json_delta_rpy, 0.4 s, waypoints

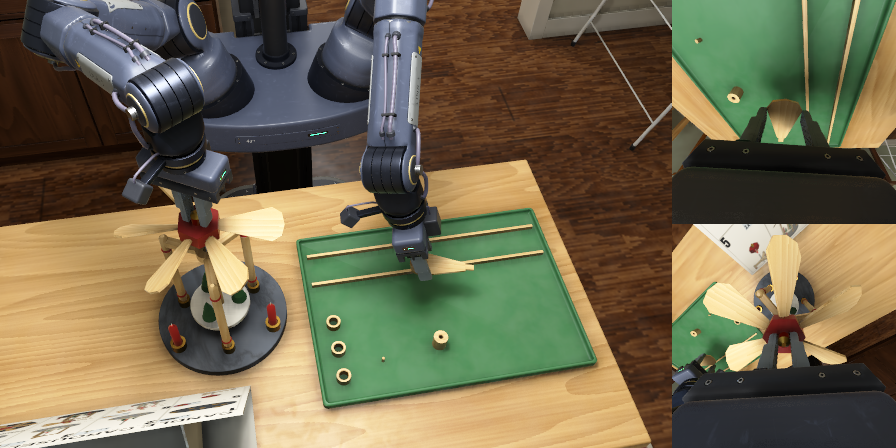R 560 -166 297, 0 1 -100, -50 -86 -1, 17. L 564 182 104, 12 31 -94, -97 24 -4, 49. Base. Camera 1182 -77 1082, -59 10 -80, 16 99 1

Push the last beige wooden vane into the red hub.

{"right": {"position": {"x": -0.1, "y": -0.2, "z": -0.4}, "grip": 0.00}, "left": {"position": {"x": -42.7, "y": -21.9, "z": 61.3}, "rotation": {"roll": -1.6, "pitch": -6.2, "yaw": -27.0}, "grip": 0.35}}
